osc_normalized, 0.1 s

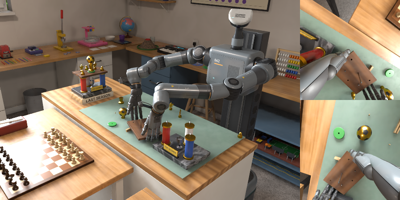R 608 -225 111, 34 86 -38, -13 -35 -93, 28, tips 59 103 74, 33 142 97, 6 153 101, -22 145 97. L 651 -113 112, -33 -87 -37, -12 -35 93, 28, tips 59 -103 74, 33 -142 97, 6 -153 102, -22 -144 97. Base. Camera 1521 832 799, -63 -67 -40, -73 68 2

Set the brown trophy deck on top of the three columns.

[0.012, 0.015, -0.006, 0.000, 0.000, 0.000, 0.42, 0.000, 0.000, 0.000, 0.000, 0.000, 0.000, 0.000, 0.000, 0.000, 0.000, 0.000, 0.000, -0.011, -0.016, -0.003, 0.000, 0.000, 0.000, 0.42, 0.000, 0.000, 0.000, 0.000, 0.000, 0.000, 0.000, 0.000, 0.000, 0.000, 0.000, 0.000, 0.000, 0.000, 0.000]
